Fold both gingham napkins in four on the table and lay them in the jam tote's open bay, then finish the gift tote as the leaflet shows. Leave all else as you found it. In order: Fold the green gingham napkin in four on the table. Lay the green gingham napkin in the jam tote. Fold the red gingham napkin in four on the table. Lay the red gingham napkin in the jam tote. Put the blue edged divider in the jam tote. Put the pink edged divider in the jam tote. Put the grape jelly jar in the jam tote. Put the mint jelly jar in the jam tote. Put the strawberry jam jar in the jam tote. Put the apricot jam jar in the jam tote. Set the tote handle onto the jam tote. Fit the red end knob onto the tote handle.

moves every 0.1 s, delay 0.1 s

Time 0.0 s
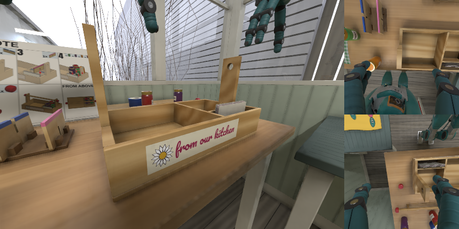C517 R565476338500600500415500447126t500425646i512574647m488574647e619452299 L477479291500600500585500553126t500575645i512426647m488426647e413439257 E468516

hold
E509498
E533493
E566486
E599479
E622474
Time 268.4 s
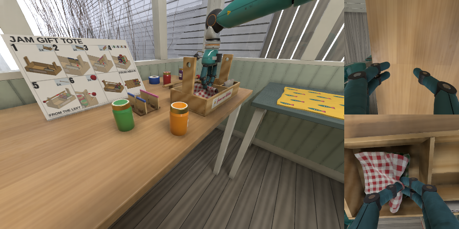C530 R538541385500600500571500571000t500493646i512506647m488506646e587467331 L391525232500600500430500571049t500534646i512467646m488468646e392463158 E455530

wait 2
R501501501
R501503501
R501505502
R501505502
R501504502
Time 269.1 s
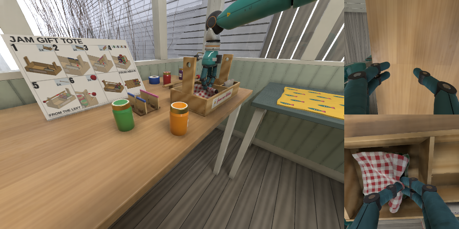C530 R539542386500600500571500571000t500493646i512506647m488506646e587468331 L391525232500600500430500571049t500534646i512467646m488468646e392463158 E455530

R501503501
R500502501
hold
hold
hold
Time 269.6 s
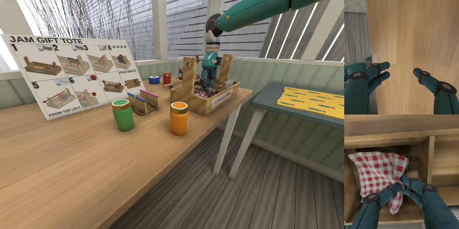C530 R539544387500600500571500571000t500493646i512506647m488506646e586469332 L391525232500600500430500571049t500534646i512467646m488468646e392463158 E455530

Rt500509495i500493496m500494497
Rt500500498i500502498m500502499
Rt500489500i500512500m500511501
Rt500486501i500515501m500514501
Rt500487501i500513501m500512501
Rt500494500
Ri500502500
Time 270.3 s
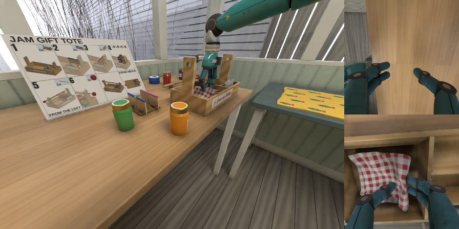C530 R539544387500600500571500571024t500479646i512520647m488520647e586469332 L391525232500600500430500571049t500534646i512467646m488468646e392463158 E455530

hold
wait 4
R501496499
R501491499
R501484500501500499500
R500480500t500499500i500501500
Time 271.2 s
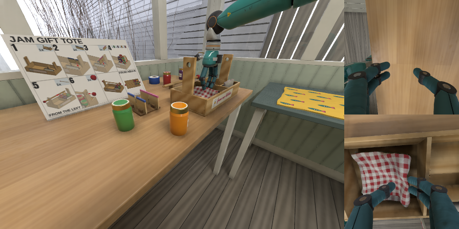C530 R539541387500600500571500571026t500478645i512521647m488521647e587468331 L391525232500600500430500571049t500534646i512467646m488468646e392463158 E455530

R500477500
R500476501t500499500m500501500
R501477502e499489498
R501477502t500499500i500501500m500501500
R502476501
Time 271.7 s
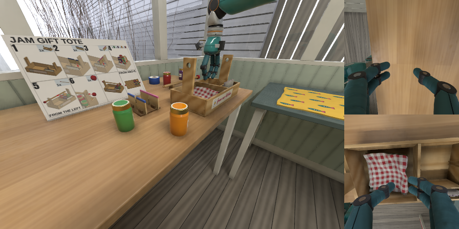C530 R541524385501600501571499570027t500477645i512522647m488522647e588459328 L391520231500600500430500572049t500534646i512467646m488468646e391459157 E455530

R502481499
R501482501
R501488501
hold
R501499500
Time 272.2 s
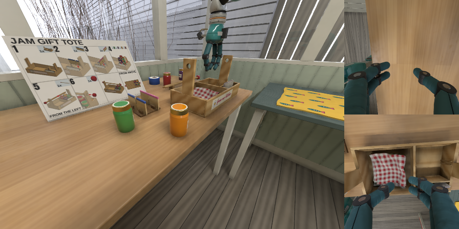C530 R542516385501600501572499570029t500476645i512522647m488522647e589456327 L391521231500600500430500572049t500534646i512467646m488468646e391459157 E455530

R500500500
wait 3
R500500499
R499500499 B500499500
R499500498 B500498500
R499500498 B501497500
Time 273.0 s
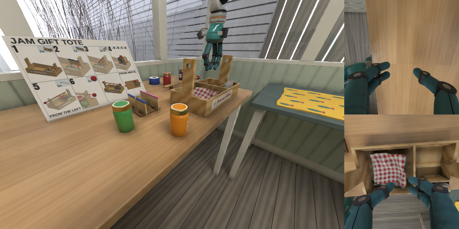C530 R542516385501600501571499570029t500476645i512522647m488522647e589456327 L391521231500600500430500572049t500534646i512467646m488468646e392459157 E455530

R499500498 B501497500
R497501497 B501496500
R497500496 B501496500
R498500496 B501495500
R497500496 B501495500
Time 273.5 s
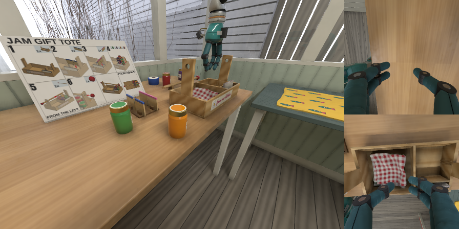C530 R541517382501600501571499570029t500476645i512522647m488522647e590457325 L392522230500600500430500572049t500534646i512467646m488468646e393460155 E455530

R497500495 B501494500
R496500495 B501494500
R496500495 B501494500
R496500494 B501493500
R496500493 B502492500
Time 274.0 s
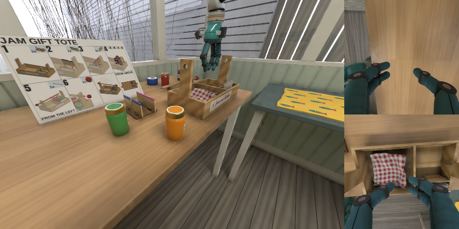C530 R539511383501600501570499571029t500476645i512522647m488522647e591450330 L394516232500600500429500571049t500534646i512467646m488468646e396454157 E455530

R496500493 B502492500
R495500493 B502491500
R494500492 B502491500
R494500492 B502491500
R494500492 B502490500
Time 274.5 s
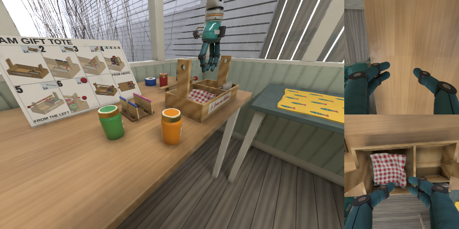C530 R537519374501600501571499570029t500476645i512522647m488522647e592457324 L393524229500600500430500571049t500534646i512467646m488468646e394462154 E455530

R494500491 B502489500
R494500491 B502489500
R494500491 B502489500
R493500490 B502488500
R493500489 B502488500
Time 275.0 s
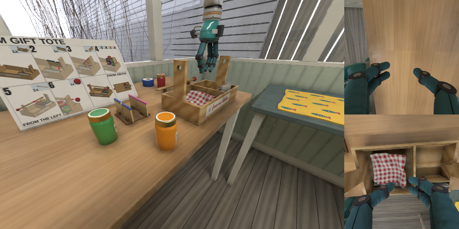C529 R537516372501600501571499570029t500476645i512522647m488522647e596454326 L397521231500600500430500571049t500534646i512467646m488468646e398459156 E455530

R493500489 B503488500
R493500489 B503487500
R492500489 B503486500
R492500489 B503486500
R492500488 B503486500
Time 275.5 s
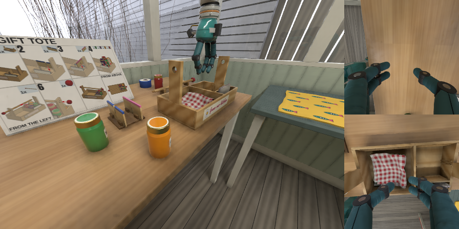C530 R530519365501600501571499571029t500476645i512522647m488522647e593457325 L394525230500600500430500571049t500534646i512467646m488468646e395462155 E455530

R492500487 B503486500
R492500488 B503486500
R491500488 B503486500
R491500487 B503485500
R491500487 B503484500
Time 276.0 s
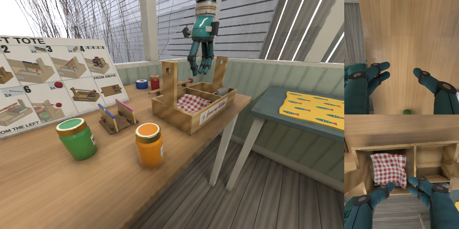C530 R524517358501600501571499571029t500476645i512522647m488522647e591455326 L393522230500600500430500571049t500534646i512467646m488468646e394460155 E455530

R491500487 B503484500
R491500486 B503484501
R491500486 B503484501
R490500486 B503484500
R490500486 B503484499
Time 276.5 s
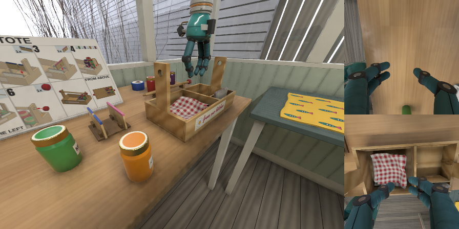C530 R520518351501600501571499571029t500476645i512522647m488522647e590456326 L393523230500600500429500571049t500534646i512467646m488468646e395461154 E455530

R491500486 B503483500
R491500486 B504483500
R491500486e495498502 B504483500
R490500486 B503483500
R490500485 B503483500
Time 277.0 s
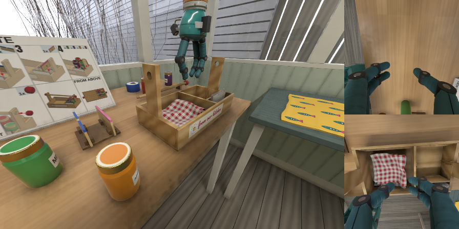C530 R514518345501600501570499571029t500476645i512522647m488522647e587456330 L393523231500600500429500571049t500534646i512467646m488468646e395461156 E455530

R490500485 B504483500
R490500485 B504483500
R490500486 B503483500
R490500486 B503483500
R491500485 B503483500
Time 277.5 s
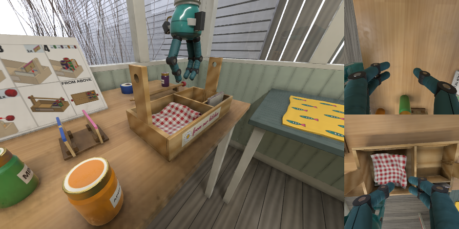C530 R511515335501600501571499571029t500476645i512522647m488522647e585455329 L395521230500600500430500571049t500534646i512467646m488468646e396459154 E455530

R490500485 B504483500
R490500485 B504483500
R489500485 B504482500
R490500486 B503482501
R491500486 B503483501
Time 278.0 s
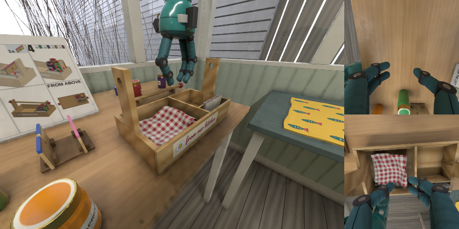C531 R503516327501600501571499570029t500476645i512522647m488522647e577457331 L392522231500600500430500571049t500534646i512467646m488468646e393460156 E455530

R491500485 B503483500
R490500485 B504483499
R490500486 B504484500
R490500486 B503484500
R490500486 B503484500
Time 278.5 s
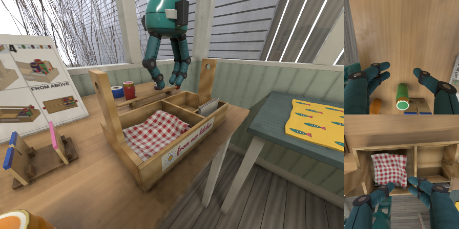C530 R499517320501600501571499571029t500476645i512522647m488522647e572460334 L393522232500600500430500571049t500534646i512467646m488468646e394460156 E455530

R491500485 B503483500
R491500486e488498502 B503484500
R491500487 B503484500
R491500487 B503484500
R491500487 B503485500
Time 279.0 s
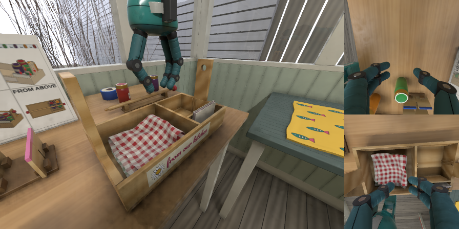C530 R492515313501600501571499570029t500476645i512522647m488522647e563458335 L392520232500600500430500572049t500534646i512467646m488468646e392458157 E455530

R492500487 B503485500
R491500487 B503485500
R492500488 B503486500
R492500488 B503486500
R492500488 B503486500
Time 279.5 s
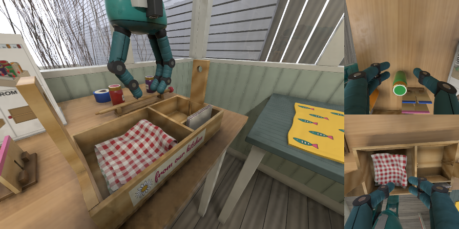C530 R488515309501600501570499571029t500476645i512522647m488522647e556459340 L394520234500600500429500570049t500534646i512467646m488468646e395458159 E455530

R492500489 B503486500
R492500489 B503487500
R493500489 B503487500
R493500489 B503488500
R493500489 B502488501
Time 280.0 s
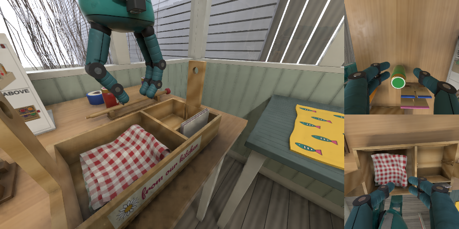C530 R483517298501600501571499571029t500476645i512522647m488522647e548462334 L392522231500600500430500571049t500534646i512467646m488468646e392460155 E455530

R493500490 B502488501
R494500490 B502489500
R494500491 B502489499
R493500491 B502489500
R494500492 B502490500
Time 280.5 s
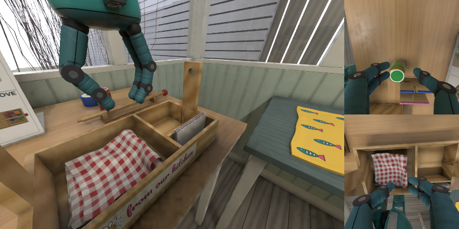C530 R480517293501600501571499571029t500476645i512522647m488522647e542463333 L393523230500600500430500571049t500534646i512467646m488468646e394461155 E455530

R495500492 B502491500
R495500492 B502491500
R495500493 B502491500
R495500493 B502492500
R496500494 B502493500
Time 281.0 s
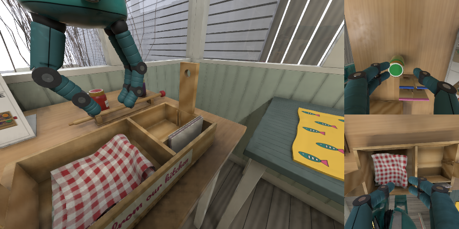C529 R477518288501600501571499570029t500476645i512522647m488522647e537464332 L392523230500600500430500571049t500534646i512467646m488468646e393461155 E455530

R496500494 B501493500
R496500494 B501493500
R497500494 B501494500
R497500496 B501495500
R496500496 B501495500
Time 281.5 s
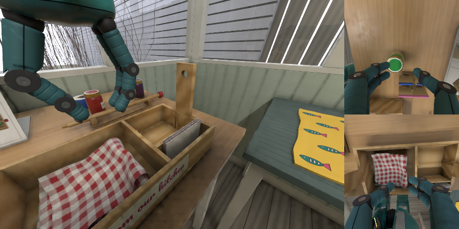C530 R476520287501600501570499571029t500476645i512522647m488522647e533466333 L393525231500600500429500571049t500534646i512467646m488468646e395463156 E455530

R497500496 B501495500
R498500497 B501496500
R499500497 B501497500
R498500497 B501497500
R498500497 B500497500
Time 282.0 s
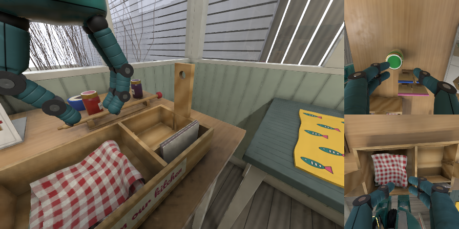C530 R475515280501600501571499571029t500476645i512522647m488522647e532461327 L394520226500600500430500571049t500534646i512467646m488468646e395458152 E455530

hold
R500500499
B501499500
hold
hold
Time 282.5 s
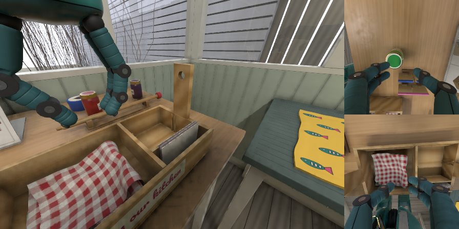C530 R474516282501600501571499571029t500476645i512522647m488522647e530462330 L393521229500600500429500571049t500534646i512467646m488468646e394460155 E455530

hold
hold
hold
hold
hold
E514500
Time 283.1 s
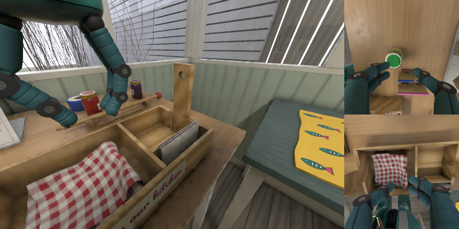C530 R474516282501600501571499571029t500476645i512522647m488522647e530462330 L393521229500600500429500571049t500534646i512467646m488468646e394460155 E455530

E541500
E574500
E599500
E608500
E596500
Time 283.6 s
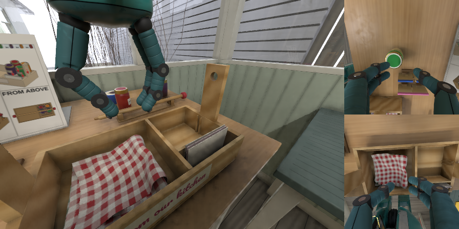C529 R484516288501600500583499556029t500476645i512522647m488522647e548462324 L394521251500600500444500583049t500534646i512467646m488468646e382460178 E470530

E567500
hold
hold
hold
hold
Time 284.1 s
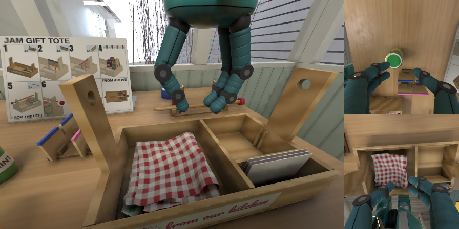C530 R511517290501600500599499516029t500476645i512522647m488522647e585463296 L415522294500600500484500599049t500534646i512467646m488468646e372460232 E490530

hold
hold
R500498505t500499500i500501500m500501500 L501500501500503500500
R501497511501500500500t500498500i500502500m500503500 L502500502500506500500t500499500
R501496517502500501500t500498500 L503500504500509500500t500496500i500503500m500503500
R501494522502500501500t500497500i500503500m500503500 L504500505500511500500t500498500i500502500m500502500
